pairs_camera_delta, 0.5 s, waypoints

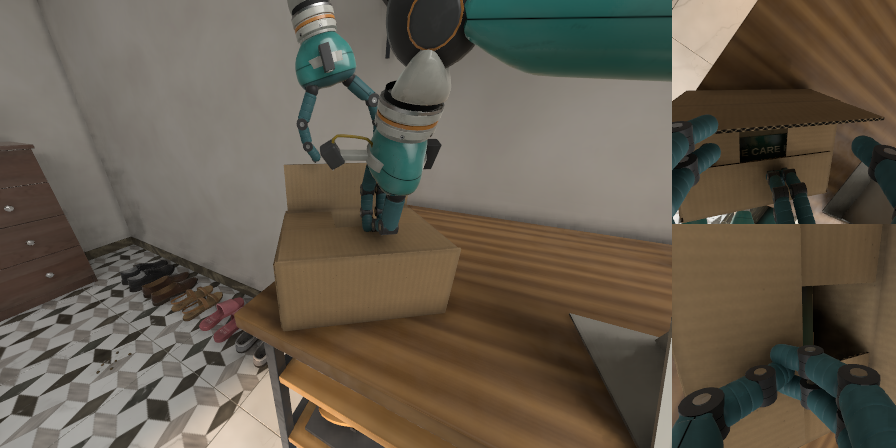R 59 0 344, -6 65 75, -12 -75 64, 0, tips 0 -1 142, 12 -1 144, -12 0 144. L 15 -142 398, 28 85 45, 95 -31 -1, 98, tips 0 59 146, 12 -56 146, -12 -55 147. Base. Head 8 24. Camera 267, 0 -91 -41

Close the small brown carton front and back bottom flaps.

R: position x=+0 y=+5 z=+2 rotation rx=+0.2 ry=+0.1 rz=-0.4 thumb thumb_x=+0 thumb_y=+19 thumb_z=-13 index index_x=+0 index_y=-15 index_z=-9 middle middle_x=+0 middle_y=-15 middle_z=-9 | L: position x=-7 y=+15 z=+41 rotation rx=+0.5 ry=+1.2 rz=-2.7 grip=-35 thumb thumb_x=+0 thumb_y=-14 thumb_z=+0 index index_x=+0 index_y=+24 index_z=+0 middle middle_x=+0 middle_y=+23 middle_z=+0 | base forward=+0 left=+0 turn_left=+0.0
